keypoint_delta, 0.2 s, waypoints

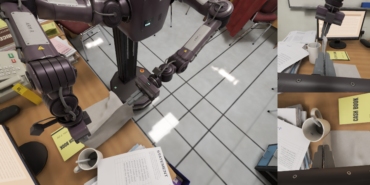R -172 515 81, 5 96 -29, -61 26 75, 2. L -7 492 221, -75 14 -64, -64 7 77, 2. Camera 712, 5 88 48, 100 -6 0

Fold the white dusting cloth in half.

R500500500503499496497501503 L501500498503500497498500504
